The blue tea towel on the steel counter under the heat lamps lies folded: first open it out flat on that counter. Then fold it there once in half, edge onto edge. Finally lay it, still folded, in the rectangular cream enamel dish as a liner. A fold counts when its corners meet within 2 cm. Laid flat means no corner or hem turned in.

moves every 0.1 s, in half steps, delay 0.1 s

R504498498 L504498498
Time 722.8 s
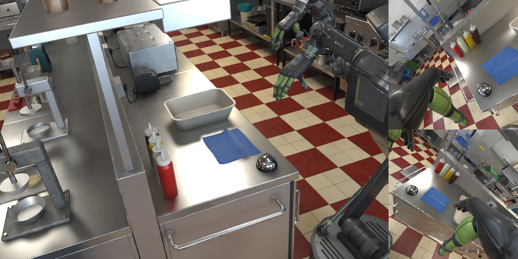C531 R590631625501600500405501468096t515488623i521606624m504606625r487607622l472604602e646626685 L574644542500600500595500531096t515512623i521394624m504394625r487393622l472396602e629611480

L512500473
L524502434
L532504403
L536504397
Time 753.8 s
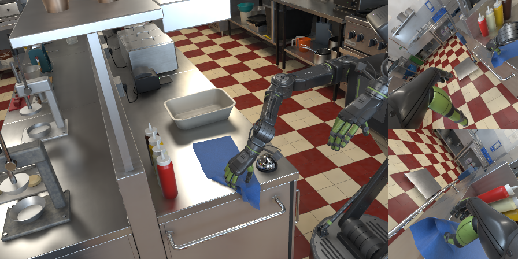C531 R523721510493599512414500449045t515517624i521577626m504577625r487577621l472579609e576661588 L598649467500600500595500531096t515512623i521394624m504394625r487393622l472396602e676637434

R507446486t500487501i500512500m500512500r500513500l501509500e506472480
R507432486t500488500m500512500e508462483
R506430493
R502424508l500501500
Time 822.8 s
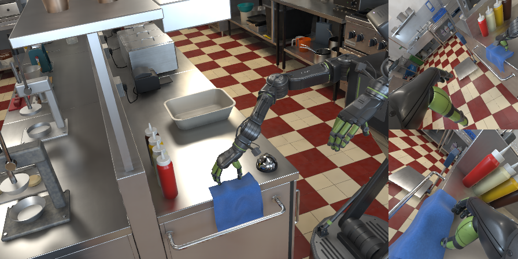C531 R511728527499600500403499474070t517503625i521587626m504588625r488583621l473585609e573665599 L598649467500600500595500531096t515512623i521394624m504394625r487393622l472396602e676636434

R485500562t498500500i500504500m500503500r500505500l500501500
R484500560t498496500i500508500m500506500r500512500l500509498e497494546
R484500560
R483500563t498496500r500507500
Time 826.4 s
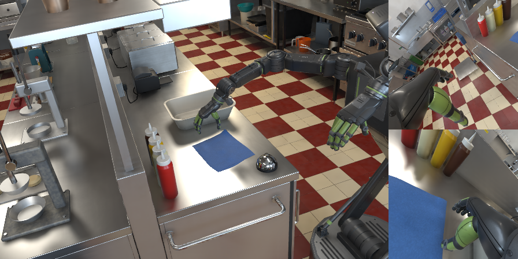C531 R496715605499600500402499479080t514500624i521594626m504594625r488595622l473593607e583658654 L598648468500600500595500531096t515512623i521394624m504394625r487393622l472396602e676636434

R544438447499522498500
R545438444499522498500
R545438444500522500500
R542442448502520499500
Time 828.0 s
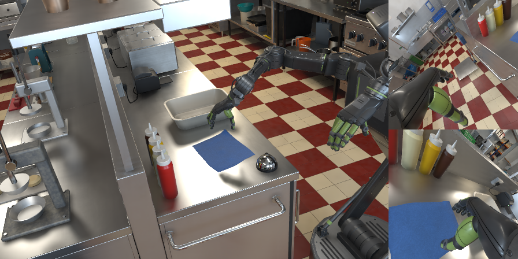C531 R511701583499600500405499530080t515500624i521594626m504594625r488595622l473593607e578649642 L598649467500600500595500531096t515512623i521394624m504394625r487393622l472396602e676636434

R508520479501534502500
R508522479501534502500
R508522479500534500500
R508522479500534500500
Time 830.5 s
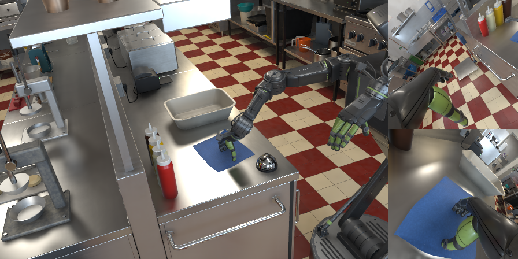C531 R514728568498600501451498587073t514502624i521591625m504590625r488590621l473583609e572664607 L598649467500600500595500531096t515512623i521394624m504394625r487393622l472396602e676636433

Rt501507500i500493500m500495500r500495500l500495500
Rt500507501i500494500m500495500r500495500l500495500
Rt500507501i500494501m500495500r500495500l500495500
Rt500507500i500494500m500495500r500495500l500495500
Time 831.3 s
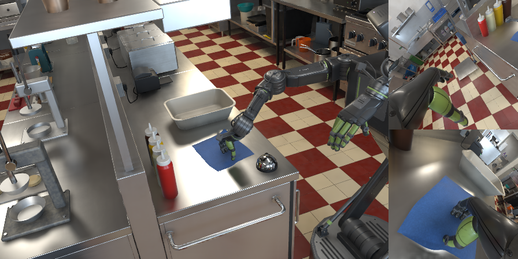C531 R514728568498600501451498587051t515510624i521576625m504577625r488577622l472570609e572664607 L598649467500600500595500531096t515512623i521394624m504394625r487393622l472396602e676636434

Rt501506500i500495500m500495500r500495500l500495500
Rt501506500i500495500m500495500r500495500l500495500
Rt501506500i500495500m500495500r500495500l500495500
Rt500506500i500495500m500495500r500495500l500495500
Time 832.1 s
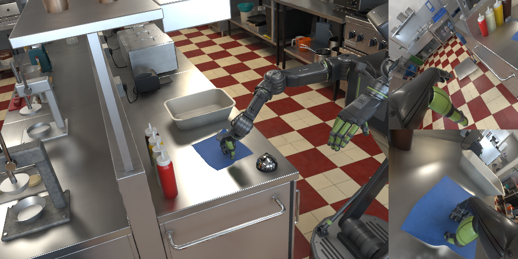C531 R514728568498600501451498587032t515518624i521564625m504565625r488565622l472558609e572664607 L598649467500600500595500531096t515512623i521394624m504394625r487393622l472396602e676636434

Rt500506500i500495500m500495500r500495500l500495500
Rt501506500i500495500m500495500r500495500l501495500
Rt501507500i500494500m500495500r500495500
Rt501507500i500494500m500495500r500495500
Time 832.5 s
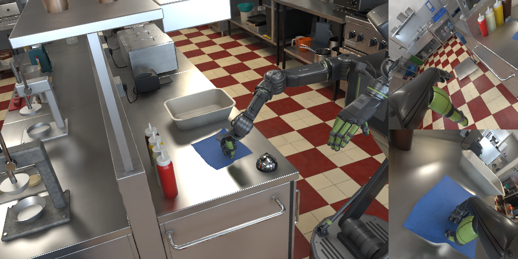C531 R514728568498600501451498587019t514523624i521557626m504558625r488558622l472551609e572664607 L598649467500600500595500531096t515512623i521394624m504394625r487393622l472396602e676636434

Rt500507500i500494500m500495500r500495500
Rt500507500i500494499m500495500r500495500
Rt500507500i500494499m500495500r500495500
Rt500507500m500494500r500495500
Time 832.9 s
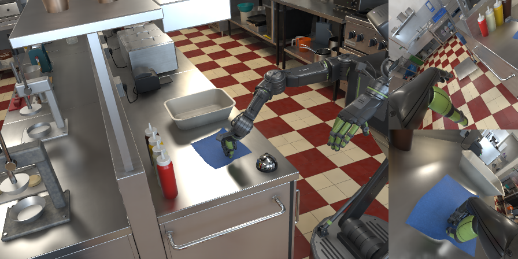C531 R514728568498600501451498587006t515530624i521550626m504552626r488552622l473549609e572664607 L598649467500600500595500531096t515512623i521394624m504394625r487393622l472396602e676636434

Rt500507500
Rt500507499
Rt501508499
Rt501508499
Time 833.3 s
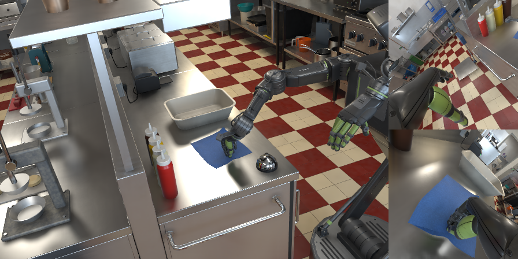C531 R514728568498600501451498587000t514535625i521547624m504547626r488547622l473549609e572664607 L598649467500600500595500531096t515512623i521394624m504394625r487393622l472396602e676636434

Rt501504499i500502501
Rt502518493i499493497m500495497
Rt505533483i498484492m501491494
Rt507542475i498478488m501488492
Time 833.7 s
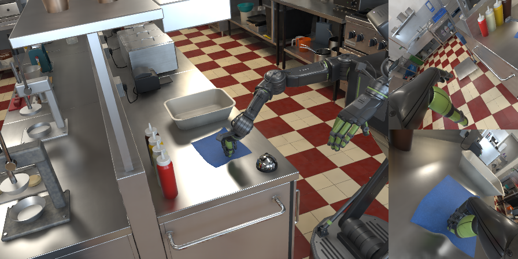C531 R514728568498600501451498587000t514539624i521549625m504546626r488547622l473549609e572664607 L598649467500600500595500531096t515512623i521394624m504394625r487393622l472396602e676636434

Rt507538477m502490494
hold
hold
R502488504
R502474504
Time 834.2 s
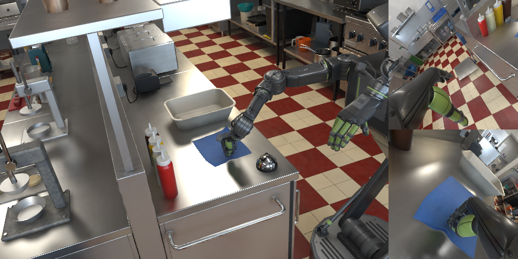C531 R514728568498600502451497587000t513546622i521549625m503545624r488547622l473549609e572664607 L598649467500600500595500531096t515512623i521394624m504394625r487393622l472396602e676636434

R502476504m502490494
hold
hold
Rt506527485i498483491m501496496r500504500l500504500
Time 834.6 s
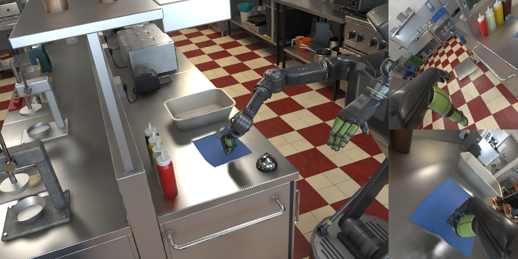C531 R514725569498600502451498587000t514546622i521549625m504545625r488547622l473549609e572662607 L598649467500600500595500531096t515512623i521394624m504394625r487393622l472396602e676636433

Rt506528485i498482491
Rt506532481i498479489m500494495
Rt505527484i498481491m500494496
R502498504t502509495i499491496m500499499
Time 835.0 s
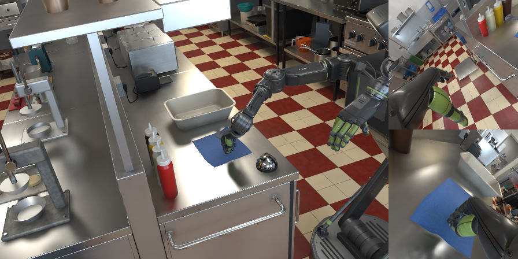C531 R514725569498600502451498587000t514547622i521551626m505547624r488551622l473552609e572662607 L598649467500600500595500531096t515512623i521394624m504394625r487393622l472396602e676636433

Rt502501499i501495499m501501501
Rt501502498
Rt500496500i500499500m500503501
hold
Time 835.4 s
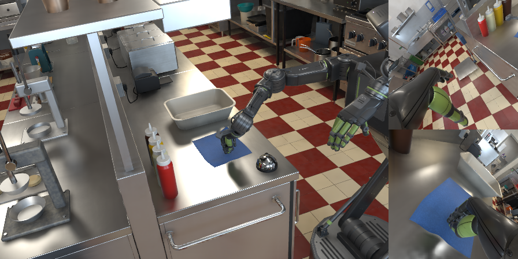C531 R514725569498600502451498587000t514545622i523551626m503548625r488551622l473553609e572662608 L598649467500600500595500531096t515512623i521394624m504394625r487393622l472396602e676636433

R501498506t499493501i500503501m499507502r499504501l499504501
R499498512500502500500t499478503i502520503m498522504r499519503l496516503
R498496514499504498500t500460502i502540502m499538502r499537501l498534500
R500496515499504498500t501459501i500540500m501537500r500538499l501537496
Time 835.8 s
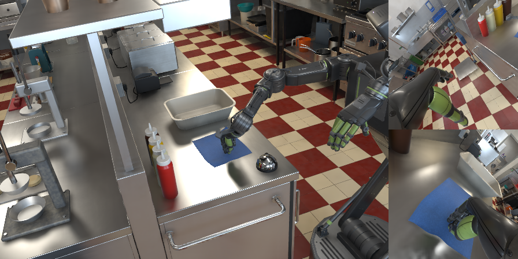C531 R514725570498600502452497588006t513536623i523556627m502557627r487557623l471559611e572662608 L598649467500600500595500531096t515512623i521394624m504394625r487393622l472396602e676636433

R500496515498504501500t501473499i498526498m502523498r501525498
R498494514498504501500i498516497m501512498r501513498l503511496
R499494516500504500500m500505498l501505498
R499496516500504500500i499507498m500503499r500502499
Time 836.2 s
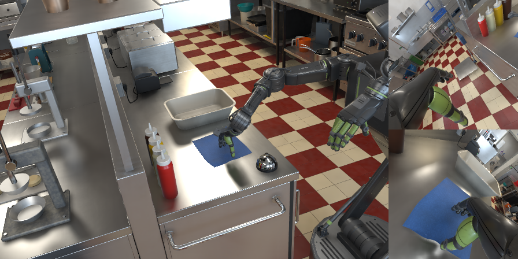C531 R513724572499600501454499589083t514497624i522594628m503594627r487595623l472595607e572662610 L598649467500600500595500531096t515512623i521394624m504394625r487393622l472396602e676636433

R498496514500504500500t501501500i499502498m501501499
R498496514500504500500
R500496515498504501500i500502499
R500494515498504501500i500504498
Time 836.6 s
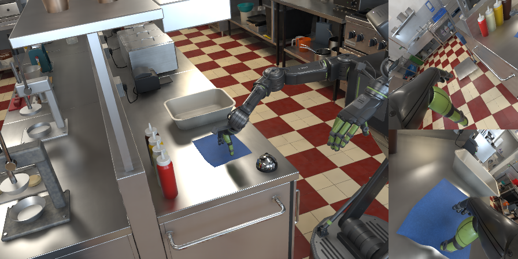C531 R512724575499600501457498590085t515496624i521597627m504597625r487597622l472598606e572662611 L598649467500600500595500531096t515512623i521394624m504394625r487393622l472396602e676636433

R499494516499504498500i500504498
R499496516499504498500i500504498
R499496512500504500500
Ri501504498
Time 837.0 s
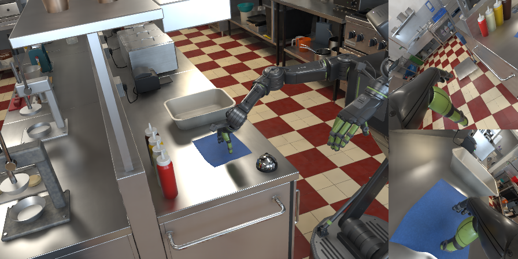C531 R512723578500600500460499592085t515497624i521596627m504597625r487597622l472598606e572662613 L598649467500600500595500531096t515512623i521394624m504394625r487393622l472396602e676636433

Ri501504498
Ri500504498
Ri500504498
R503506503i500505498
R503520503i500505498
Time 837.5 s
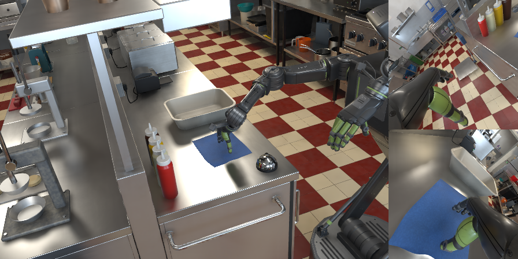C531 R512723578499600501461499592084t515497624i521596627m504597625r487597622l472598606e572662613 L598649467500600500595500531096t515512623i521394624m504394625r487393622l472396602e676636433

R502528504
R501526502
R501518502
hold
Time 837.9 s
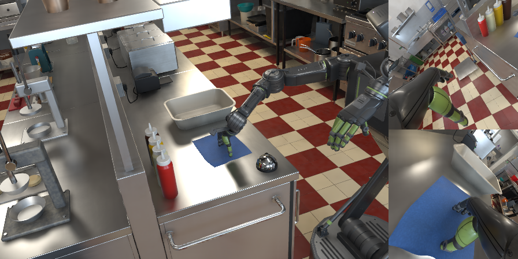C531 R511728578499600501461499592085t515497624i520596627m504597625r487597622l472598606e572665612 L598649467500600500595500531096t515512623i521394624m504394625r487393622l472396602e676636433

Ri501503498
hold
hold
Rt500507500i501496498m500488500r500489500l500490504
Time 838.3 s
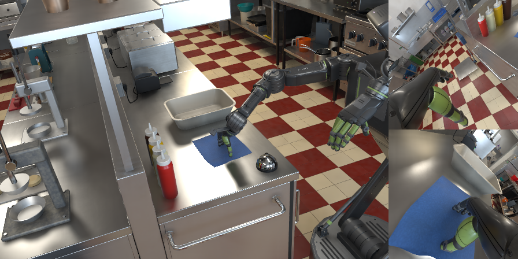C531 R512728578499600501461499592085t515497624i520596627m504597625r487597622l472598606e572665612 L599649467500600500595500531096t515512623i521394624m504394625r487393622l472396602e676636433

hold
Ri500500499m500495500r500495500l500493502
Rt501508501i500511499m500496500r500497500l500497500
Rt501504501i500505501m500499500
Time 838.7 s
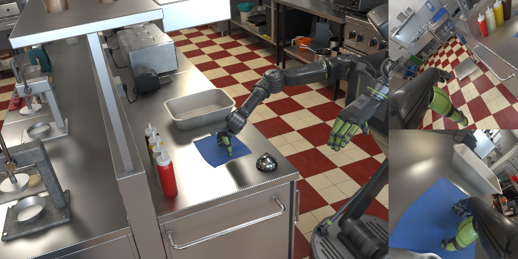C531 R511728578499600500461499592076t514501624i521596626m504589625r487588622l472588609e572665612 L598649467500600500595500531096t515512623i521394624m504394625r487393622l472396602e676636433

Rt501515501i500488500m500496500r500497500l500499500
Rt502531498i500476500m500492499
Rt503546491i499472498m500488498
R503508505t504542489i499477497m500487498r500496500l500496500
